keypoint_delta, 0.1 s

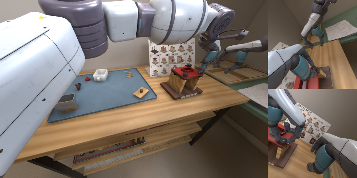R 530 234 500, -6 99 10, -22 -11 97, 45, tips 22 25 153, 29 90 155, 6 91 154. L 393 228 472, 0 100 0, -77 0 -64, 8, tips 21 -39 153, 24 -79 155, 9 -55 88. Camera 400, 0 62 78, 100 0 0

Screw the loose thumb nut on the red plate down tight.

R500500500499500505501501496t500499500 L500501500506499506493499495t500498498i502503499m500500500
